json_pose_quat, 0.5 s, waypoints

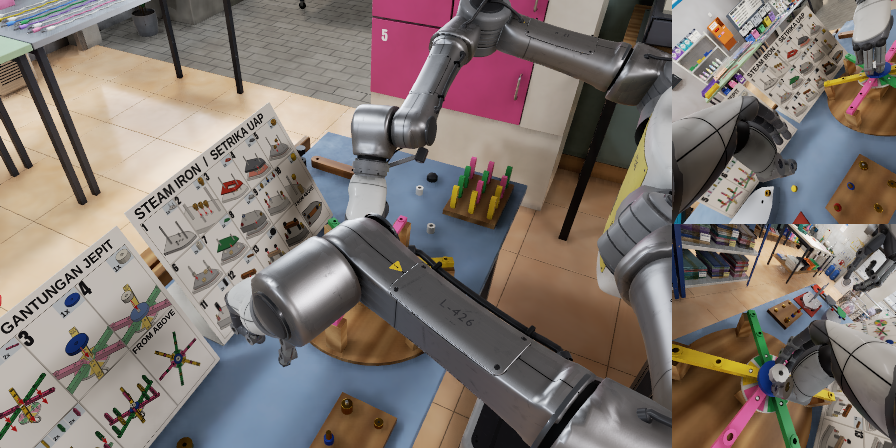R 501 209 120, 0 -1 -100, -26 97 -1, 23, tips 15 28 134, 26 68 135, 6 67 135, -11 44 66. L 483 533 244, 0 0 -100, -92 40 0, 32, tips 15 -27 134, 25 -75 135, 7 -75 135, -11 -44 71. Base. Camera 205 849 804, 38 -65 -66, -87 -48 -2
{"right": {"position": [0.501, 0.209, 0.120], "rotation": [0.002, 0.132, -0.991, 0.004], "gripper": 0.023, "thumb": [0.015, 0.028, 0.134], "index": [0.026, 0.068, 0.135], "middle": [0.006, 0.067, 0.135], "ring": [-0.011, 0.044, 0.066]}, "left": {"position": [0.483, 0.533, 0.244], "rotation": [0.001, -0.548, 0.837, -0.001], "gripper": 0.032, "thumb": [0.015, -0.027, 0.134], "index": [0.025, -0.075, 0.135], "middle": [0.007, -0.075, 0.135], "ring": [-0.011, -0.044, 0.071]}, "base": [0.000, 0.000, 0.000]}

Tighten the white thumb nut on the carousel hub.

{"right": {"position": [0.500, 0.209, 0.120], "rotation": [0.001, -0.167, -0.986, 0.004], "gripper": 0.008, "thumb": [0.016, 0.041, 0.131], "index": [0.025, 0.063, 0.134], "middle": [0.006, 0.062, 0.133], "ring": [-0.011, 0.045, 0.061]}, "left": {"thumb": [0.014, -0.026, 0.134], "index": [0.025, -0.074, 0.135], "middle": [0.007, -0.076, 0.135]}}
